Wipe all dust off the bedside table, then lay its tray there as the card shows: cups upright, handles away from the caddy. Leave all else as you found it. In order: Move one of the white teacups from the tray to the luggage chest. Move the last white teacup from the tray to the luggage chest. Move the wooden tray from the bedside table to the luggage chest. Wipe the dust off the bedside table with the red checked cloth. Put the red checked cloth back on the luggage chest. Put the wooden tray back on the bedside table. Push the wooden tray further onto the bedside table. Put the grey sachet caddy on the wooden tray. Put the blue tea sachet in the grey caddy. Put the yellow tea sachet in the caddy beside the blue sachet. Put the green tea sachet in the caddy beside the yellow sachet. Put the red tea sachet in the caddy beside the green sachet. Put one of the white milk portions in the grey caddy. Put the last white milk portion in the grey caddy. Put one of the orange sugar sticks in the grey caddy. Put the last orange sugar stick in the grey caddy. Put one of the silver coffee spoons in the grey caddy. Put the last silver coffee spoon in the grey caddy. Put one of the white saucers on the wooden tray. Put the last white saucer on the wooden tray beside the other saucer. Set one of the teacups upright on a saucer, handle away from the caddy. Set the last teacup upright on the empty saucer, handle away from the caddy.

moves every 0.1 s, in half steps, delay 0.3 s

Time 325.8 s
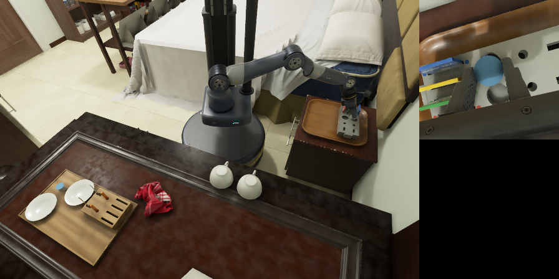C549 R687734481546587479459500409035e584645494

R500504500
R498510499
R498514499
R498518499
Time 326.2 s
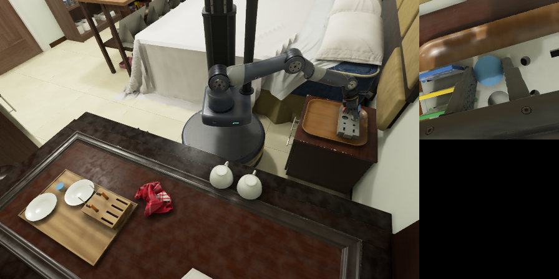C549 R689736480546587479459500409035e585649493

R497512500
hold
hold
R500498500
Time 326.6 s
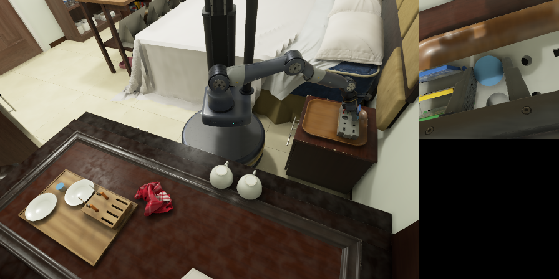C549 R689739480546587479459500409035e585652493

hold
hold
R500498500
R503500500498500499514
R503502500498500499507
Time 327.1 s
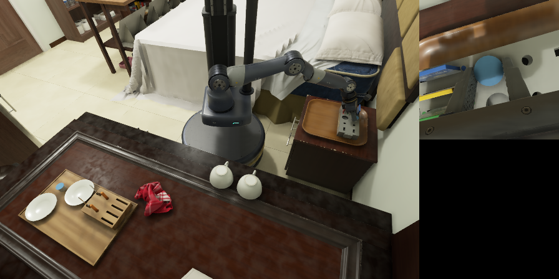C549 R689739480546587479459500409035e586652493

hold
hold
hold
hold
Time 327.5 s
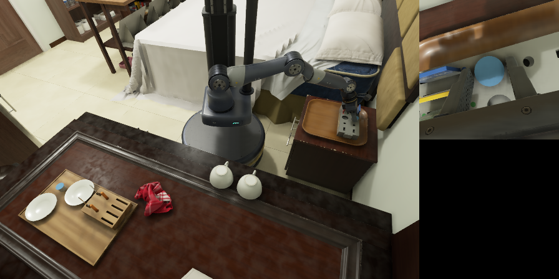C549 R690740480546586479459499409042e586653494

hold
R498482499
R500464500
R500442500
R499426502
R497418500
R497422500
